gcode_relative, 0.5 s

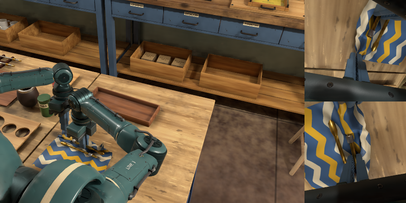R 469 25 19, 1 7 -100, 99 -14 0, 7. L 505 122 40, -20 0 -98, -98 -1 20, 2. Base. Camera -148 -415 816, 74 23 -63, 33 -94 4

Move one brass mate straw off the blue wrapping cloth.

T1 G91 G1 X-1.1 Y-7.9 Z1.1 A0.0 B0.0 C0.0 S4.6
T2 G91 G1 X0.0 Y0.0 Z0.0 A0.0 B0.0 C0.0 S0.1
